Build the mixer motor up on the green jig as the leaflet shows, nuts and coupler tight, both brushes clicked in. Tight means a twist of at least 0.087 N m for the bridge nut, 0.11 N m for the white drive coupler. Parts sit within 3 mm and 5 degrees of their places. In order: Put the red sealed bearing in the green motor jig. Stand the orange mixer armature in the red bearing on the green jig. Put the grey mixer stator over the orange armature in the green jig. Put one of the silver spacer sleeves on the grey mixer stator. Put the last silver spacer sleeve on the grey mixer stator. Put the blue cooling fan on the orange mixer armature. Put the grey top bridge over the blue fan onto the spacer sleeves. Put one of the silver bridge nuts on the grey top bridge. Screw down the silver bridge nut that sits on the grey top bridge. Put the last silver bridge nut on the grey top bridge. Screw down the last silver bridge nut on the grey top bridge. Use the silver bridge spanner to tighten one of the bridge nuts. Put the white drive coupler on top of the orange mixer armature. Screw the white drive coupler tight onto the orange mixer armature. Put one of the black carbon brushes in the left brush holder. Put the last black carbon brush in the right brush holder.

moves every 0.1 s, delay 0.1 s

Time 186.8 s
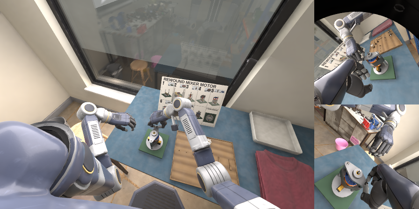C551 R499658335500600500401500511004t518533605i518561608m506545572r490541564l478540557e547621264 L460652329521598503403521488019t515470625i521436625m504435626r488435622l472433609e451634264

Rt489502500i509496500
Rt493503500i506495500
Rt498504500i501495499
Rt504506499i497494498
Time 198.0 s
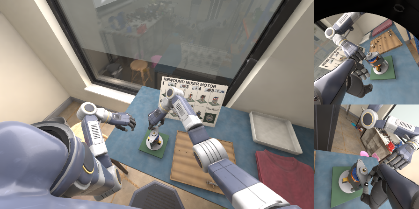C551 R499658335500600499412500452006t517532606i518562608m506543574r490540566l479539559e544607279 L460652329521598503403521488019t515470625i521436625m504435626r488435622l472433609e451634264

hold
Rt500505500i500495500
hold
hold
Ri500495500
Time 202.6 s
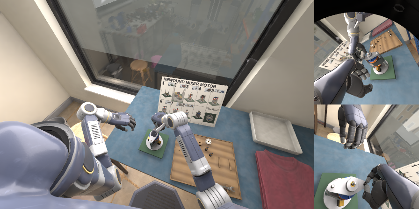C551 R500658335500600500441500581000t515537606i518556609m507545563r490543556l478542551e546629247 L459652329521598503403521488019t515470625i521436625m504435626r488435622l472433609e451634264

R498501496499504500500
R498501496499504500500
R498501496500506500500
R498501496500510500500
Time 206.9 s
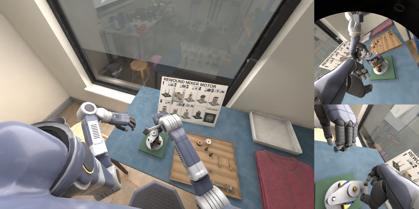C551 R500657334500600500460500592007t518531606i518562608m507543574r490540566l479539559e545630245 L460652330521598503403521488019t515470625i521436625m504435626r488435622l472433609e451634264

R500499499500482500500
R500499499500483501500
R501500499500483501500
R501500499500482500500
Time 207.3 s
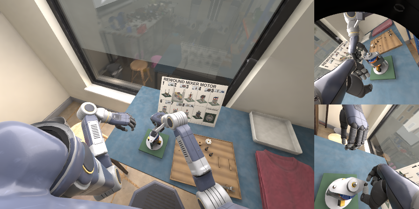C551 R499657335499600500437500578007t518531606i518562608m507543574r490540566l479539559e546629248 L460652330521598503403521488019t515470625i521436625m504435626r488435622l472433609e451634264

R500499499500482500500
R500499499500483500500
R501499499500483500500
R501499499500483500500
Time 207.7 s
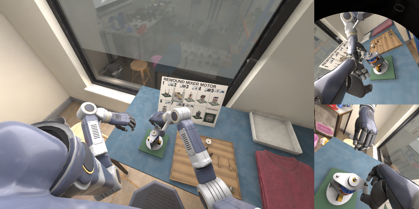C551 R499657335500600500418500558007t518531606i518562608m507543574r490540566l479539559e547628252 L459652330521598503403521488019t515470625i521436625m504435626r488435622l472433609e451634264

R500499499500483500500
R500500498500482500500
R500500498500482500500
R501499499500483500500
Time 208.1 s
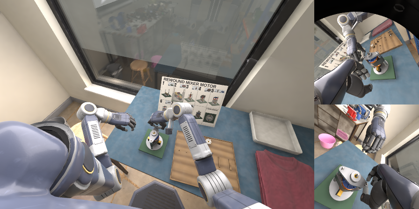C551 R499657335500600500406500533007t518531606i518562608m507543574r490540566l479539559e548625258 L459652329521598503403521488019t515470625i521436625m504435626r488435622l472433609e451634264

R501499499500483501500
R500499499500483501500
R500499499500483500500
R500499499500483500500
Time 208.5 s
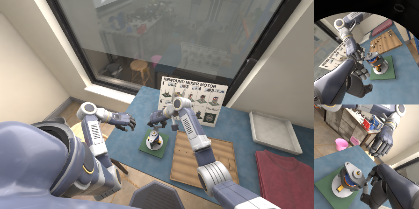C551 R499657335499600500400500507007t518531606i518562608m507543574r490540566l479539559e548621264 L459652329521598503403521488019t515470625i521436625m504435626r488435622l472433609e451634264

R500499499500483500500
R500499499500483500500
R500499499500483500500
R500499499500484500500
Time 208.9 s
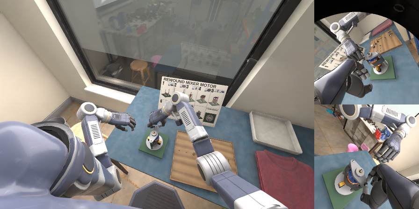C551 R499657335500600500402500480007t518531606i518562608m507543574r490540566l479539559e548616271 L459652329521598503403521488019t515470625i521436625m504435626r488435622l472433609e451634264

R500499499500486500500
R501500498500488500500
R501500498500490500500
R500499499500492500500
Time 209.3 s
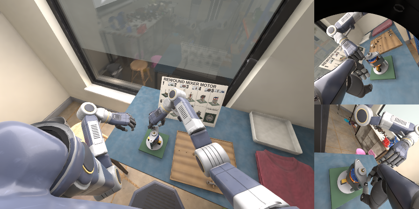C551 R499657335500600500408500460007t518531606i518562608m507543574r490540566l479539559e546610277 L460652329521598503403521488019t515470625i521436625m504435626r488435622l472433609e451634264

R500499499500493500500
R500499498500495500500
hold
R501500498500499500500
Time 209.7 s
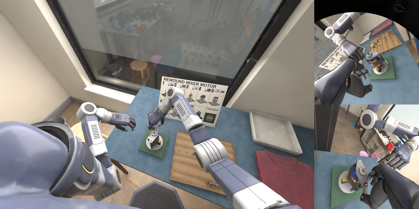C551 R499657335500600499412500452007t518531606i518562608m507543574r490540566l479539559e545607279 L460652329521598503403521488019t515470625i521436625m504435626r488435622l472433609e451634264

hold
hold
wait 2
R501500498501501500500
R501501498
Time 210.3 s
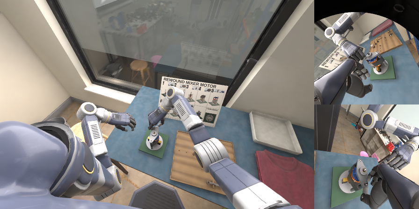C551 R499657335500600499413500452007t518531606i518562608m507543574r490540566l479539559e545607280 L460652329521598503403521488019t515470625i521436625m504435626r488435622l472433609e451634264

R501502498
hold
R500501499
hold
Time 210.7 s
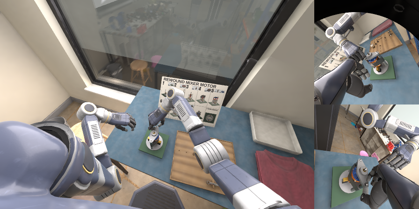C551 R499658335500600500412500452007t518531606i518562608m507543574r490540566l478539559e545608279 L460652329521598503403521488019t515470625i521436625m504435626r488435622l472433609e451634264

hold
hold
hold
R501499498
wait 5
Rt500505500i501495500
hold
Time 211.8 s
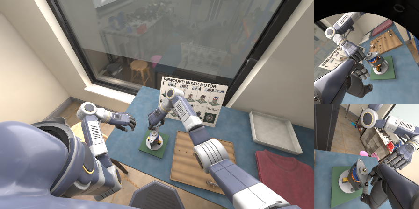C551 R499658335500600500412500452007t518531606i518562608m507543574r490540566l479539559e545608279 L460652329521598503403521488019t515470625i521436625m504435626r488435622l472433609e451634264

hold
Ri500495500
Rt500497500i500495500
Rt500501498i500497498m500500499
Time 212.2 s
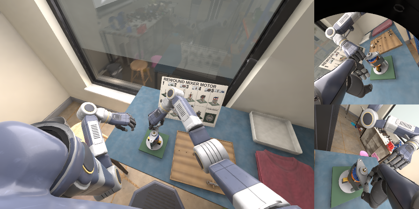C551 R499658335500600500412500452000t518536606i518557608m507543574r490540566l479539559e545608279 L460652329521598503403521488019t515470625i521436625m504435626r488435622l472433609e451634264

Ri501497497m500500498r500501498l500500499
Rt500505498i501495497m500500497r500500497l500500498
Rm500500497
Rt500505499i501494498m500500497r500500497l501500497
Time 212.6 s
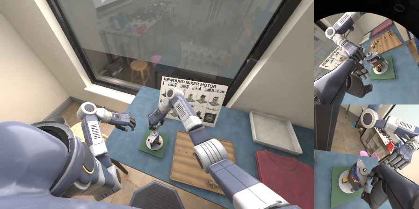C551 R499658334500600500412500452000t518536605i519556608m507543572r490540564l478539558e545608279 L460652329521598503403521488019t515470625i521436625m504435626r488435622l472433609e451634264

Rt500506498i501493497m500500497
Ri502492496l500501498
Rt501507497i502491495m500500498r500501498
R501500499500502500500t501508496l500501499
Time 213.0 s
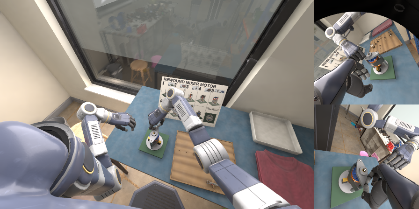C551 R499658335500600500412500452000t518536606i519556608m507544569r490540562l479540555e545608279 L460652329521598503403521488019t515470625i521436625m504435626r488435622l472433609e451634264

R502500499500507500500i501490494
R502500499500511500500
R501500499500513500500t501509495i502489493m500501499r499501499l500500499
R502500499500514500500
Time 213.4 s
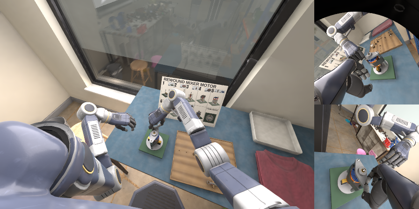C551 R499658335500600500407500463000t517536606i518556608m507544568r490541560l479540555e546610277 L460652329521598503403521488019t515470625i521436625m504435626r488435622l472433609e451634264

R502500499501513500500t502511494i502488492m500501498r500501498l500500499
R502501499500513500500t503512494i503487492l500500499
R502501498500513500500
R502501498500513500500t503513493i499486491m500500499r500500499l500501499
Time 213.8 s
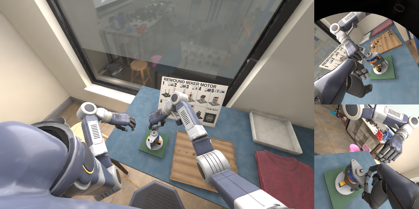C551 R499658334500600499402500482000t516536606i520556608m507545566r490542558l478541553e548615272 L460652329521598503403521488019t515470625i521436625m504435626r488435622l472433609e451634264

R502500500500514500500
R502500500500514500500t504514492i504485490m500500499r500500499l500501499
R502500500501513500500
R502500500501512500500
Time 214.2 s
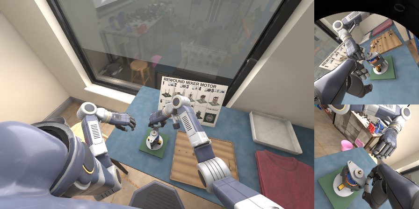C551 R499658335500600500400500502000t516536606i518556608m507545565r490542557l478542552e548619267 L460652330521598503403521488019t515470625i521436625m504435626r488435622l472433609e451634264

R502500500500509500500t505515491i504484489m500500498r500501499l500500499
R502500500500506500500
R502501500500505500500
R502501500500505500500
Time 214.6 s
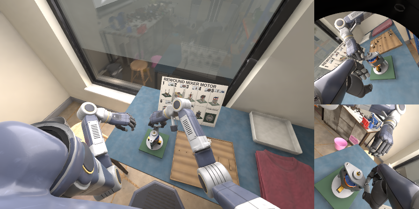C551 R499658335500600500401500514000t515536606i518556608m507545563r490543556l478542551e549622264 L460652330521598503403521488019t515470625i521436625m504435626r488435622l472433609e451634264

R502501500500505500500
R502501500500505500500
R502501500500505500500
R503501500501505500500
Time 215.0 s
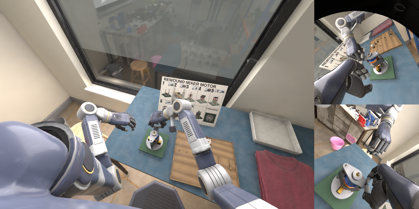C551 R499658335500600500402500521000t515536606i518556608m507545563r490543556l478542551e549623262 L460652330521598503403521488019t515470625i521436625m504435626r488435622l472433609e451634264

R503501500501505500500
R503501500500505500500
R503501500500505500500
R503501500500506500500
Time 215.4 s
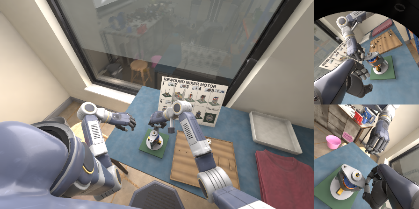C551 R499658335500600500404500527000t515536606i518556608m507545563r490543556l478542551e549624260 L460652330521598503403521488019t515470625i521436625m504435626r488435622l472433609e451634264

R503500500500510500500
R503500500500513500500
R503500500500514500500t507516491
R503500501500514500500
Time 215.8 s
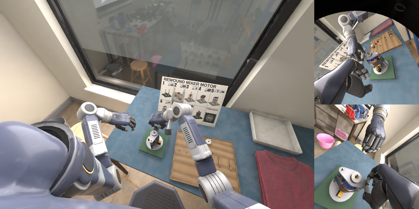C551 R499658334500600500409500541000t514536606i518556609m507545563r490543556l478542551e549625257 L460652330521598503403521488019t515470625i521436625m504435626r488435622l472433609e451634264

R503500501501514500500
R504500501501514500500
R503501500500514500500
R502501498500513500500
